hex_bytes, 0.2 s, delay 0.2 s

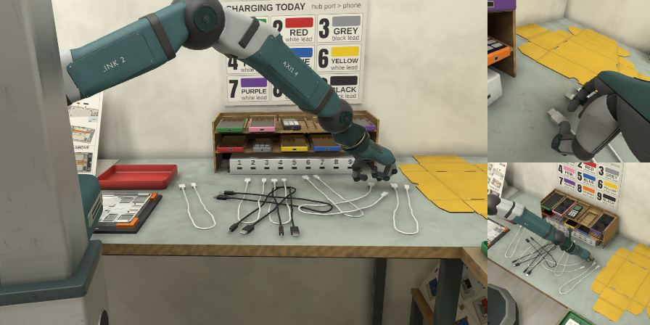R 308 342 947, 1 92 38, 100 0 -3, 11, tips 18 29 106, 18 65 108, 7 44 67. Base. Camera 1178, -1 29 96, 100 3 0

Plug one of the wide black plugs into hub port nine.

78975E72D88E6F774BE3E800800800800800800800800800800800800
